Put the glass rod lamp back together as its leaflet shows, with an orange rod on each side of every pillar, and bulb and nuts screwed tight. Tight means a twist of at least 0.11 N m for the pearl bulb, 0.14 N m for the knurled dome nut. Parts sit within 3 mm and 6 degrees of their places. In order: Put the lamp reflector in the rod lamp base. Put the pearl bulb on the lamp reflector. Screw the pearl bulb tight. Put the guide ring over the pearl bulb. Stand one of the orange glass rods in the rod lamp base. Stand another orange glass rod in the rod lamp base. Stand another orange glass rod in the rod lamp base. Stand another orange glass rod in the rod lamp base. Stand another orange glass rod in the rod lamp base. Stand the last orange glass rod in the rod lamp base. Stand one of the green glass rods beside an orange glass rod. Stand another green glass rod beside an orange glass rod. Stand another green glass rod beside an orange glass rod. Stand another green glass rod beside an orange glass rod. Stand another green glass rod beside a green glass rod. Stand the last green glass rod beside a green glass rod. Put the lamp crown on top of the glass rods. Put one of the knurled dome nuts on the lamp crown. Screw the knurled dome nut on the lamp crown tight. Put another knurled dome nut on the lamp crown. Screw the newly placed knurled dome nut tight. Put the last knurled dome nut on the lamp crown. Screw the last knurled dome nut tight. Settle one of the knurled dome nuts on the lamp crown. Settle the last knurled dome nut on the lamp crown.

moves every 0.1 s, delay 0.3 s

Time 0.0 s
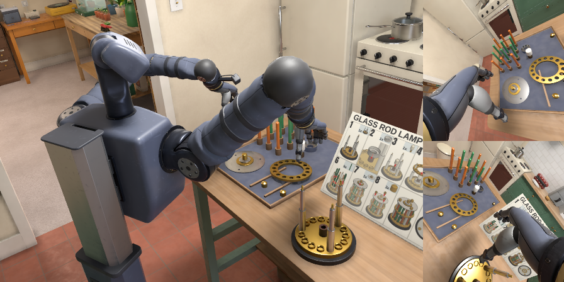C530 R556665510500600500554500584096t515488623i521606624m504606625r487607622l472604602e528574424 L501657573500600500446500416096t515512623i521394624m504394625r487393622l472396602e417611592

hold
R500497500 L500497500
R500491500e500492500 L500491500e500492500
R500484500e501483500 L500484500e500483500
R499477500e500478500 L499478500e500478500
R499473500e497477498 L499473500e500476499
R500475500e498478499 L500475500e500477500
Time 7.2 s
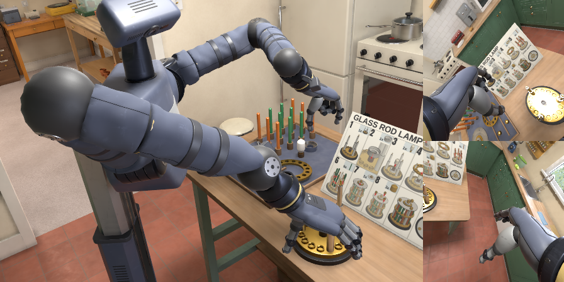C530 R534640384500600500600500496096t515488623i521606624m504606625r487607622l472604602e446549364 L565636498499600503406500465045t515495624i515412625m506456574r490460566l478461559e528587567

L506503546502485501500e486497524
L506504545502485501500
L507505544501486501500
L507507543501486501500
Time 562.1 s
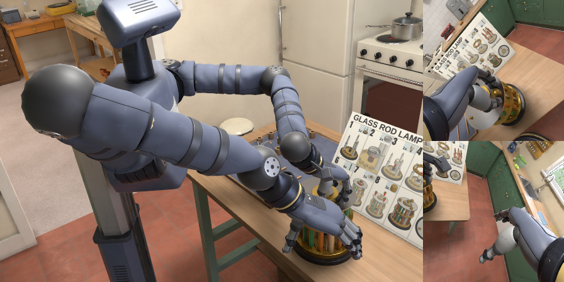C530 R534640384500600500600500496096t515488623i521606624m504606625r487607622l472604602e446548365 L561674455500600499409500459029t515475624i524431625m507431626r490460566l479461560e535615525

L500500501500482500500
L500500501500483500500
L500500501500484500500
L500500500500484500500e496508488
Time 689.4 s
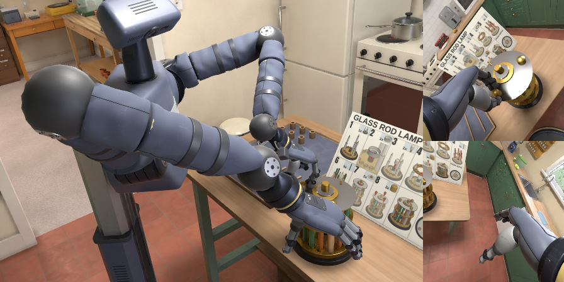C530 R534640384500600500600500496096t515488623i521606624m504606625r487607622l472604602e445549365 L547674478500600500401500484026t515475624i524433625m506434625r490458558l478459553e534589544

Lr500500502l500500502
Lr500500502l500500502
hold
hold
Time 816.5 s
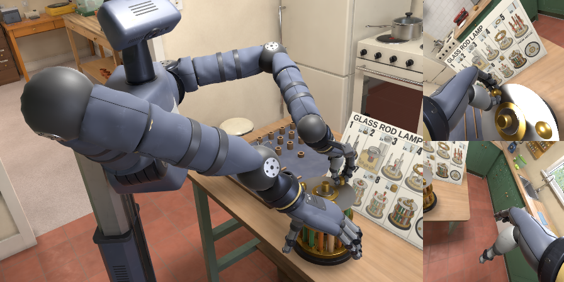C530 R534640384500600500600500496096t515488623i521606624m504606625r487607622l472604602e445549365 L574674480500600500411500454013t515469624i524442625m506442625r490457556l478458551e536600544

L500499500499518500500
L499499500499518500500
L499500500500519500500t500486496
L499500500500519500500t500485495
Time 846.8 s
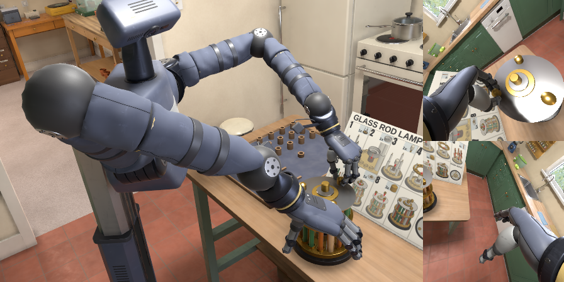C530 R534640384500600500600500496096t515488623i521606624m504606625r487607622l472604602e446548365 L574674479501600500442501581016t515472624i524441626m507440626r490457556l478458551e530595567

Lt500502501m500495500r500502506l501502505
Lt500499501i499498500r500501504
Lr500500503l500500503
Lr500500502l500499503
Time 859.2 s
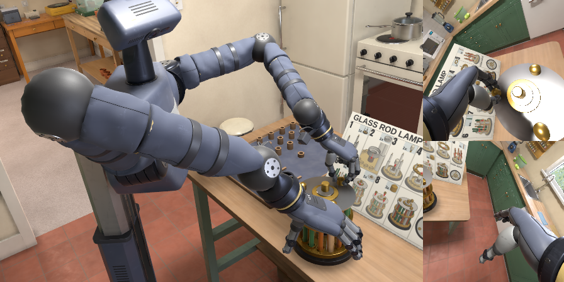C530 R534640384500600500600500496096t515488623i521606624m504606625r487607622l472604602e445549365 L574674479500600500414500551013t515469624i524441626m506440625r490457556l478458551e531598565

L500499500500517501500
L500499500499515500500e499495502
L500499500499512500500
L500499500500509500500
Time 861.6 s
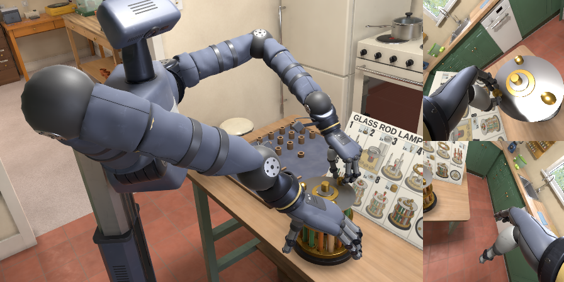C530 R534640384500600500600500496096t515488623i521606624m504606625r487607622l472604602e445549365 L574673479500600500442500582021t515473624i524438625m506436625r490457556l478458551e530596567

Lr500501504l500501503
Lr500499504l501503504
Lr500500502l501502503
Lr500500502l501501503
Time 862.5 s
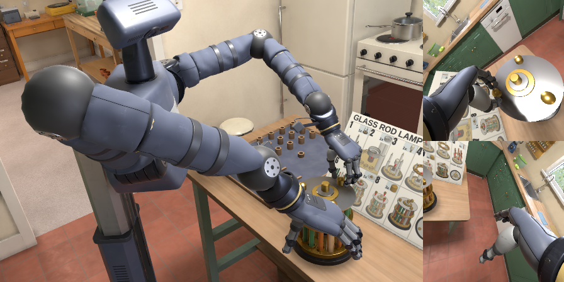C530 R534640384500600500600500496096t515488623i521606624m504606625r487607622l472604602e445549365 L574673479500600500442500582029t515475624i524431626m506431625r490460565l479461559e530596567

hold
L500501500
hold
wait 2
L500499500500497500500
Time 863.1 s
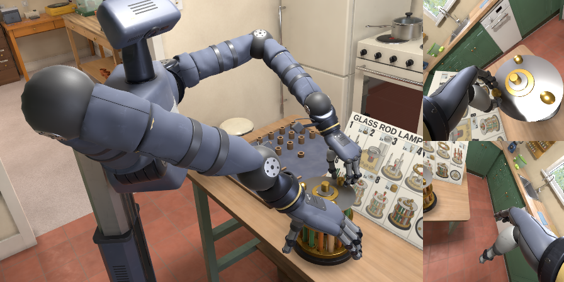C530 R534640384500600500600500496096t515488623i521606624m504606625r487607622l472604602e445549365 L574674479500600500442500582029t515475624i524431626m506431625r490460566l479461560e530597567

L500499501500494500500
L500499501500491500500
L500500500500489500500
L499500500500486500500
L499500500500483500500
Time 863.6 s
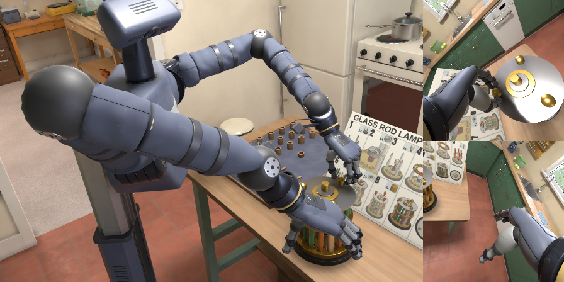C530 R534640384500600500600500496096t515488623i521606624m504606625r487607622l472604602e445549365 L574674480500600500437500578029t515475624i524431626m506431625r490460566l479461560e530596567

L500499500500482500500
L500500500500481500500
L501500500500481500500
L500500499500481500500
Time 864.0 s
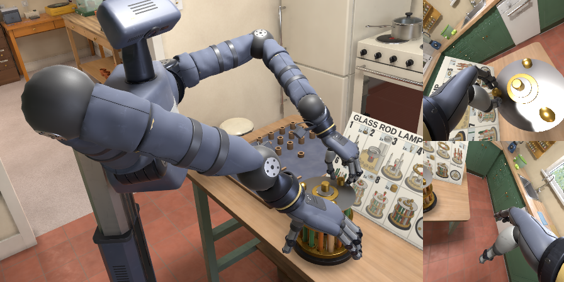C530 R534640384500600500600500496096t515488623i521606624m504606625r487607622l472604602e445549365 L574674480500600500419500559029t515475624i524431626m506431625r490460566l479461560e531597566

L500500499501481500500
L500501499501481500500
L500501500500481500500e504499486
L500500500500481500500
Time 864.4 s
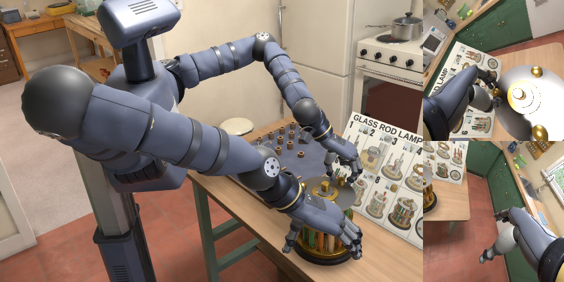C530 R534640384500600500600500496096t515488623i521606624m504606625r487607622l472604602e445549365 L574674479500600500406500534029t515475624i524431626m506431625r490460566l479461560e532598562

L500499500500482500500
L499500500500482500500
L499500501501481500500
L499500500501481500500
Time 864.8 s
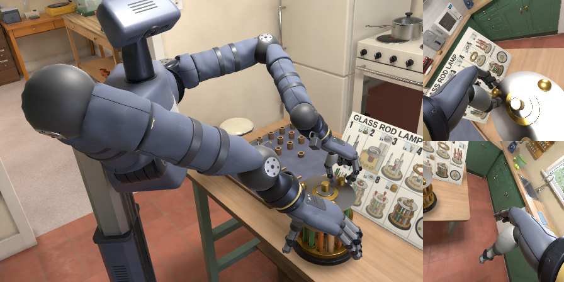C530 R534640384500600500600500496096t515488623i521606624m504606625r487607622l472604602e446548365 L574674479500600499400500506029t515475624i524431626m506431625r490460566l479461560e534598556

L500500500500481500500
L500501500500481500500
L500501501500482500500
L500500501501482500500
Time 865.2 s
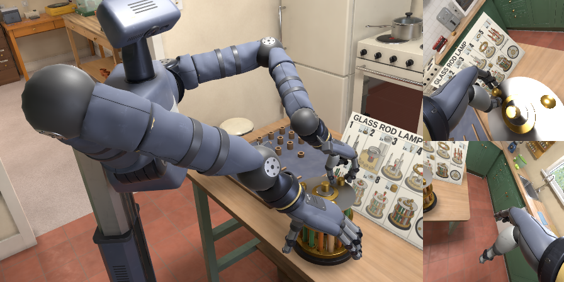C530 R534640384500600500600500496096t515488623i521606624m504606625r487607622l472604602e446548365 L574674479500600500403500477029t515475624i524431626m506431625r490460566l479461560e535599549

L500499500501481500500
L501499500500481500500
L501500500500481500500
L500501500500481500500
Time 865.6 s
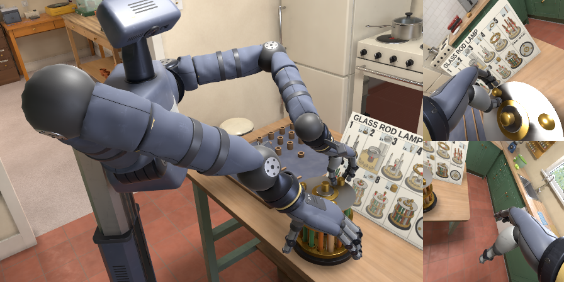C530 R534640384500600500600500496096t515488623i521606624m504606625r487607622l472604602e446548365 L574674480500600500413500450029t515475624i524431626m506431625r490460566l479461560e536601542

L500501500500482500500
L500500500500482500500
L499500500500481500500
L499500500500481500500
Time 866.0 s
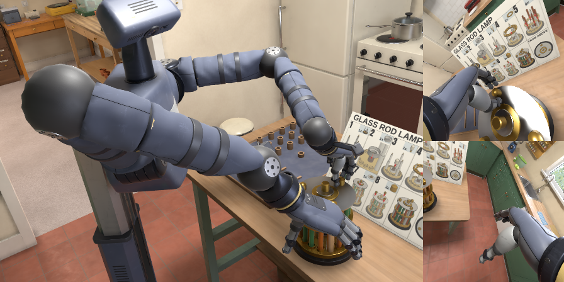C530 R534640384500600500600500496096t515488623i521606624m504606625r487607622l472604602e446548365 L574674480500600500431500428029t515475624i524431626m506431625r490460566l479461560e537603536

L499500500500481500500
L500500501500481500500
L500500500500482500500
L501500500500482500500
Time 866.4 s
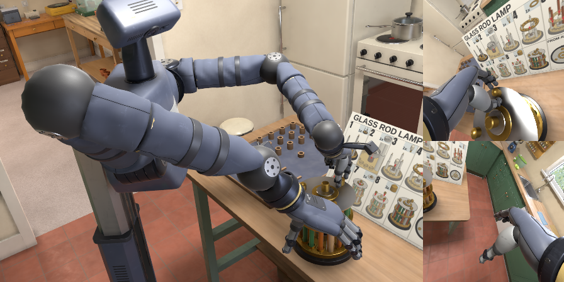C530 R534640384500600500600500496096t515488623i521606624m504606625r487607622l472604602e446548365 L574674480500600500454500411029t515475624i524431626m506431625r490460566l479461560e536606530

L500499500501481500500e498514488
Re499501501 L499499500500481500500
L499500500500482500500e497511489
Re502497499 L501499501500481500500
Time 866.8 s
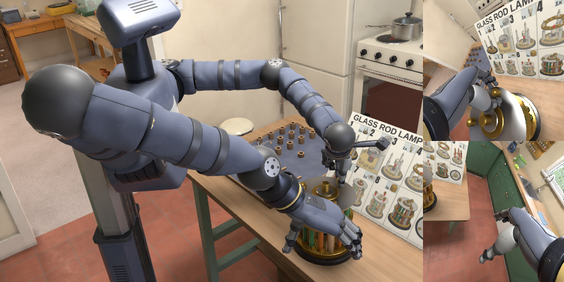C530 R534640384500600500600500496096t515488623i521606624m504606625r487607622l472604602e445549365 L574674479500600500481500402029t515475624i524431626m506431625r490460566l479461560e536610525

L500502501500481500500e497502487
Re498503501 L500500500500481500500
L500499500500482500500e498493487
L499501501500482500500
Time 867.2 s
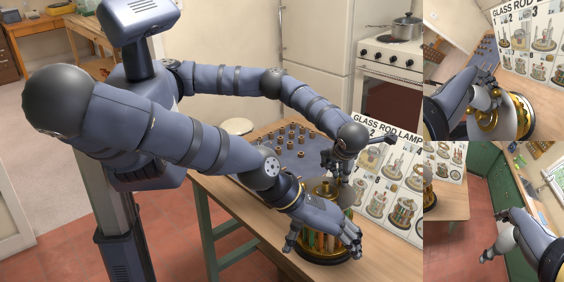C530 R534641384500600500600500496096t515488623i521606624m504606625r487607622l472604602e446548364 L574674480500600500510500401029t515475624i524431626m506431625r490460566l479461560e535613520

L501498500500481500500e497494488
Re499502500 L499501500500481500500
L500499500500482500500
L500500500500483500500e496499490
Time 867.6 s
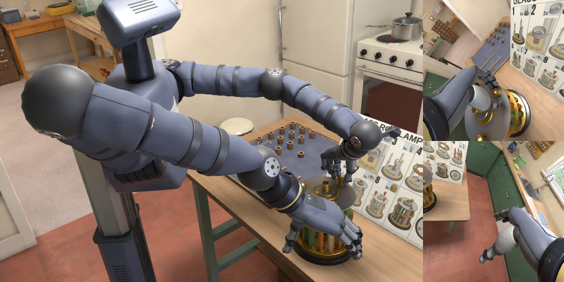C530 R534641384500600500600500496096t515488623i521606624m504606625r487607622l472604602e445549365 L574674480500600500538500407029t515475624i524431626m506431625r490460566l479461560e534611514

L499501500500486500500
L500499500500488500500
L500500500500491500500e498499494
Re500499500 L500500500500494500500
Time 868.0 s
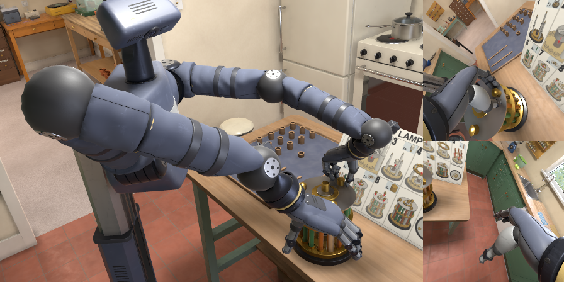C530 R534641384500600500600500496096t515488623i521606624m504606625r487607622l472604602e445549365 L574674479500600500560500420029t515475624i524431626m506431625r490460566l479461560e532611510

hold
hold
hold
hold
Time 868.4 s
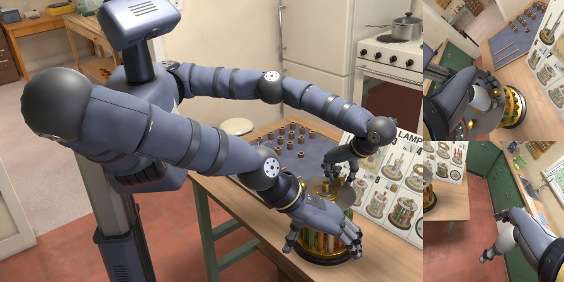C530 R534640384500600500600500496096t515488623i521606624m504606625r487607622l472604602e445549365 L574674479500600500567500426029t515475624i524431626m506431625r490460566l479461560e532611508

Lt500496500i499505500m500503500
Lt500495500i499506500m500504500
Lt500495500m500504500
Lt500496500i500506500m500504500
Lt500501500i500506500m500504500
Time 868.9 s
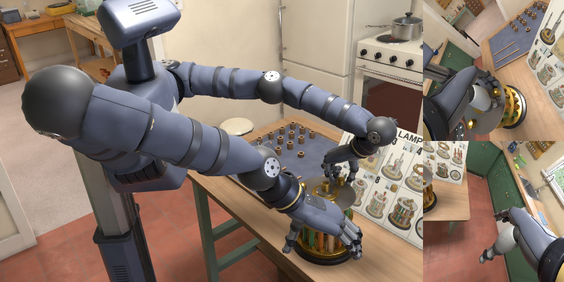C530 R534640384500600500600500496096t515488623i521606624m504606625r487607622l472604602e445549365 L574674479500600500567500426026t515474624i524433626m506433625r490460566l479461560e532611508

Lt500501500i500506500m500504501
Li500501499m500504500
Li500500499m500505500
Lm500506500
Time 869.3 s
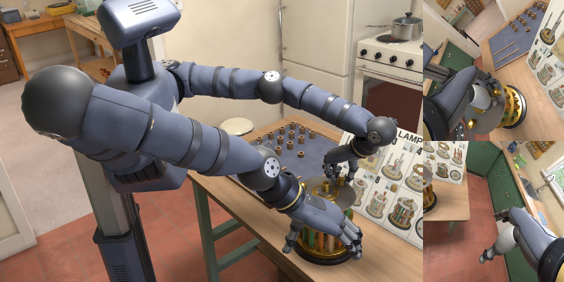C530 R534640384500600500600500496096t515488623i521606624m504606625r487607622l472604602e445549365 L574674479500600500567500426018t515472625i524439626m506438625r490460566l479461560e532611508

Lt500495499i500503499m500501499
Lt501490498i499506499m499503498r500500498l500500498
Lt501484496i499509498m499506496r500500497
L500500501500502500500l501500497
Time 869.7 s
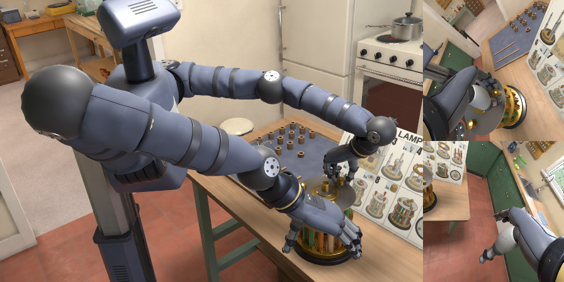C530 R534640384500600500600500496096t515488623i521606624m504606625r487607622l472604602e445549365 L574674479500600500567500426017t515472625i524439625m507441626r490460566l479461560e532611508

L500500501500505500500t501489497i499507498r500500497
L500500501500509500500m500505498r500500497l501499498e502501506
L499500500500512500500l500500498
L499500500500514500500r500500497l500500498e503501510
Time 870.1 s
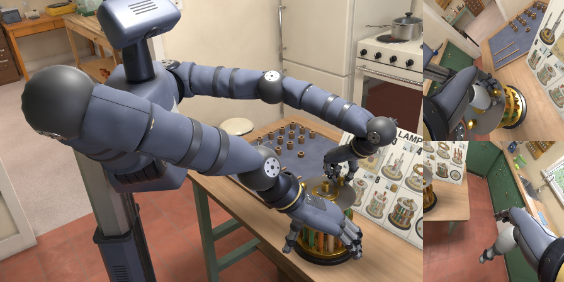C530 R534640384500600500600500496096t515488623i521606624m504606625r487607622l472604602e445549365 L574674479500600500566500424014t515470624i524441626m506442625r490460563l479461557e532610509

Re500500500 L500499500500517500500
L500499500500518500500r500499497l500499498e504501511
Re501498499 L500500500500519500500m500504498r500499497l500499498
L500499500500519500500l500499498e503499512
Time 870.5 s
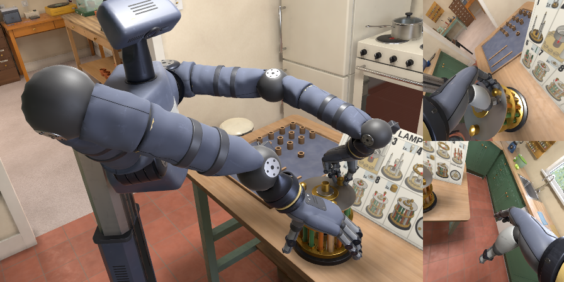C530 R534641384500600500600500496096t515488623i521606624m504606625r487607622l472604602e445549365 L574674479500600500550500413013t516470624i524441626m506442625r490460560l479460555e533610512

Re503495499 L500500501500519500500t499487496i498508497r500499498l500499498e503502513
L500499501500519500500t499489497i498507497
L500499500500519500500m500503499r500499499l500499499
L499499500500518500500t499489497r499498499e503498512
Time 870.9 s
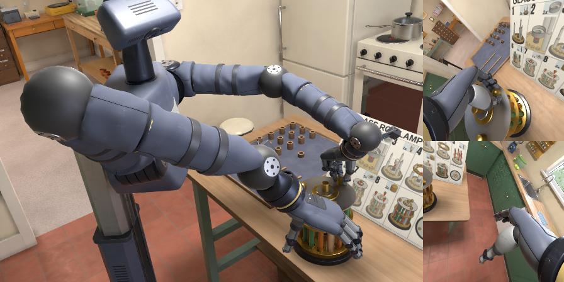C530 R534640384500600500600500496096t515488623i521606624m504606625r487607622l472604602e445549365 L574674479500600500527500404013t516470624i524441626m506442625r490459557l479459552e534610516

Re499501500 L500499500500518500500e503504514
L500499500500519500500
L500499500499519500500
L499499500500519500500
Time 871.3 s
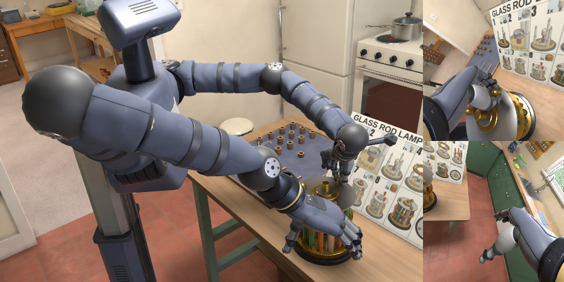C530 R534641384500600500600500496096t515488623i521606624m504606625r487607622l472604602e445549365 L574674480500600500499500400013t516470624i524441625m506442625r490458556l478458551e535609521

L499499501500519500500t499490497
L500498501500518500500
L500498501500518500500t499488496i498508497m500504498
L499498501500519500500t499489497i499507498m500503499
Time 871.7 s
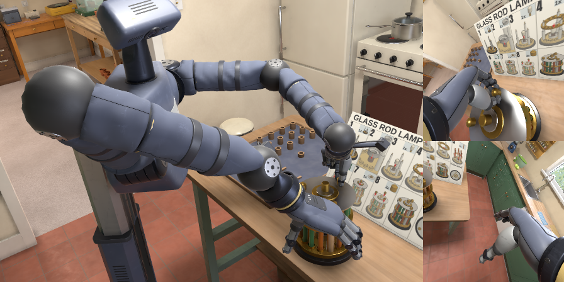C530 R534640384500600500600500496096t515488623i521606624m504606625r487607622l472604602e445549365 L574674479500600500467500406013t516469624i524441625m506442625r490457556l478458551e536608528

L500498501500519500500
L500498501500519500500t499488496i499508497m500504498
L499498501499519500500t499486496i498508497m500505498
L499498501499519500500t499484495i498509497m500506498
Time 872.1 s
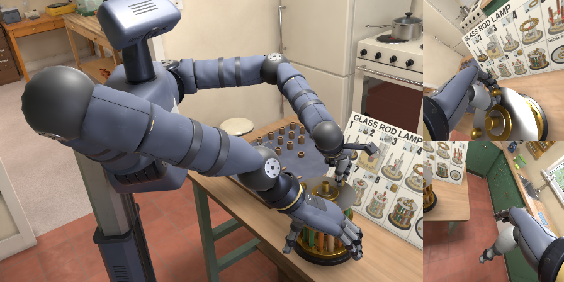C530 R534641384500600500600500496096t515488623i521606624m504606625r487607622l472604602e445549365 L574674480500600500441500419013t515469624i524441625m506441625r490457556l478458551e537605534

L499498501500519500500
L499498501500518500500
L499498501500518500500
L499498501500519500500
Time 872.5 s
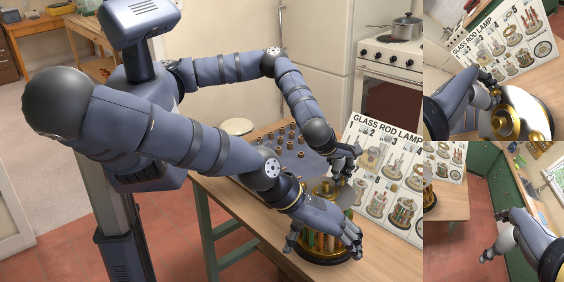C530 R534641384500600500600500496096t515488623i521606624m504606625r487607622l472604602e445549365 L574674480500600500421500439013t515469624i524441625m506442625r490457556l478458551e536602540

L500498501499519500500
L500498500499519500500
L499498500500519500500
L499499500500519500500
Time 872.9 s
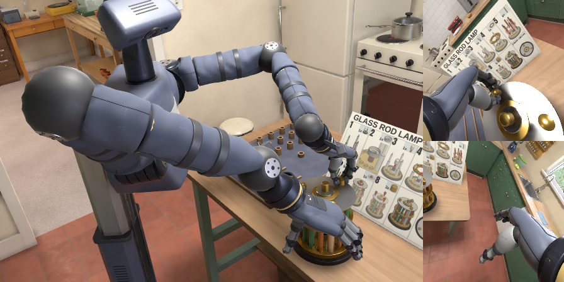C530 R534641384500600500600500496096t515488623i521606624m504606625r487607622l472604602e445549365 L574674480500600501407500464012t515469624i524441625m506442626r490457556l478458551e536600547

L500499500499518500500
L500499500499518501500t499488496m500504498
L500499500500519501500t499490497i498508497
L500499500500519500500i498507497m500503498
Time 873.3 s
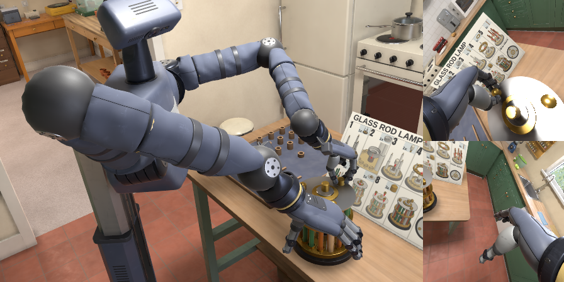C530 R534640384500600500600500496096t515488623i521606624m504606625r487607622l472604602e445549365 L574674480500600500400500492012t515469624i524441625m506442626r490457556l478458551e534599554

L499498500500519500500i498508497m500504498
L499498500499519500500t500487496
L500498500499519500500t500489497
L499498500500519500500t500490497i498507498
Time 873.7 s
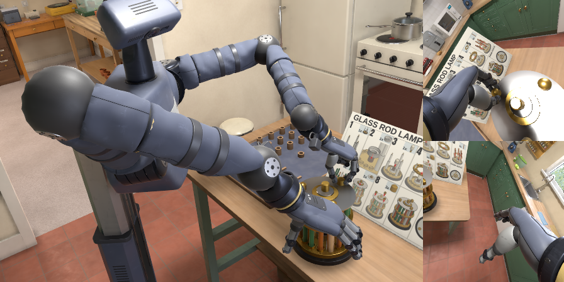C530 R534640384500600500600500496096t515488623i521606624m504606625r487607622l472604602e445549365 L574674479500600500401500517013t514469624i524442625m506441625r490457556l478458551e533599558

L499498500500518500500t500489497
L500498500499518500500t500490497
L500498500500519500500
L500498500500519500500m500504499
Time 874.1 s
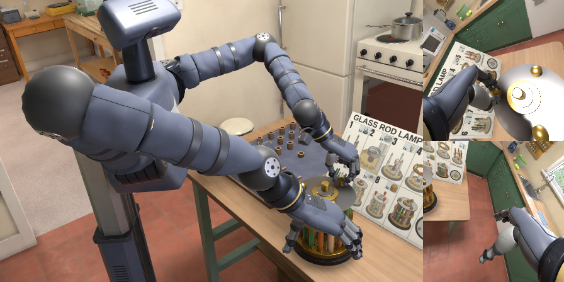C530 R534640384500600500600500496096t515488623i521606624m504606625r487607622l472604602e445549365 L574674479500600500412500547013t514469624i524441625m506441625r490457556l478458551e531598564

L500499500500517500500
L500498500500514500500
L500498501500512500500
L500498500500509500500t501488496i499508497
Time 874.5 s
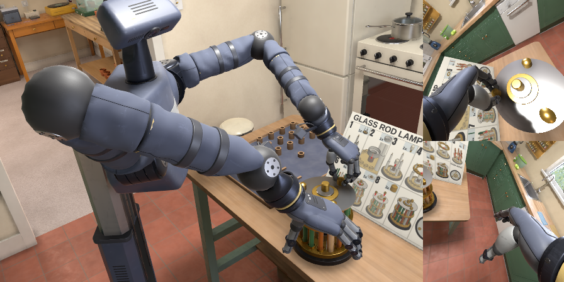C530 R534640384500600500600500496096t515488623i521606624m504606625r487607622l472604602e445549365 L574674479500600500428500570013t514470624i523441625m506441626r490457556l478458551e530597567

L500498500500506500500t501486496m500504498
Lt501485495i498509496m500505497
L500498500500501500500t500486496i498508497m500504498
Lt500489497i498507497m500503499
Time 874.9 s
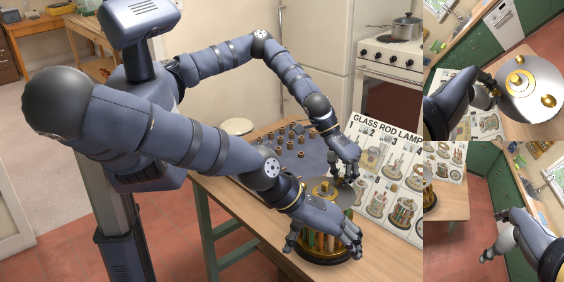C530 R534640384500600500600500496096t515488623i521606624m504606625r487607622l472604602e445549365 L574674479500600500440500580013t515470624i524442625m506442626r490457556l478458551e530597567

Lt500488497
Lt500490498i499506498
Lt500497499i500502499m500501499
Lt500501500i500499500m500499500
